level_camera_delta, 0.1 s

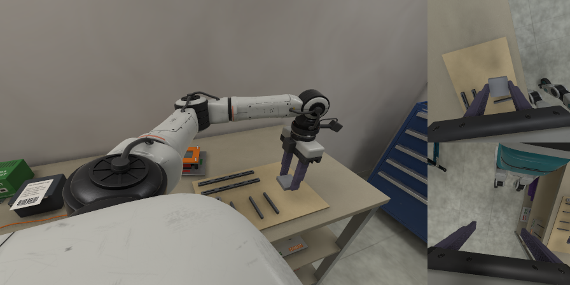R 319 188 -83, 0 100 0, -34 0 94, 128. L 247 423 431, 1 100 1, 20 0 -98, 53. Base. Head 70 33. Camera 1393, 0 54 84, 100 0 0

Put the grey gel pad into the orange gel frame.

R500500500 L458488524499503501490 B500500500 E500500
